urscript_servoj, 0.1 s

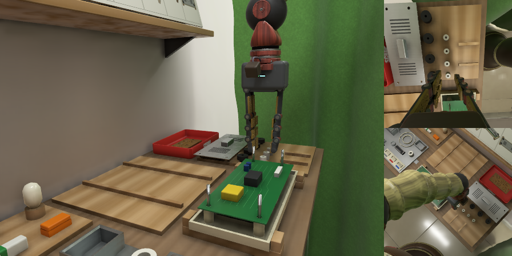R joints 37 17 39 94 0 31 91, 444 -314 880, -1 1 -100, -78 62 1, 34. Torso joints 255. Camera 705 249 1056, -16 -96 -22, -98 18 -3
servoj([0.6518, 0.2911, 0.6727, 1.6424, 0.0038, 0.5401, 1.5897])
rq_move(189)
set_torso([0.255])

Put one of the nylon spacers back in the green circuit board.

servoj([0.6506, 0.3079, 0.6811, 1.6352, 0.0043, 0.5235, 1.5903])
rq_move(202)
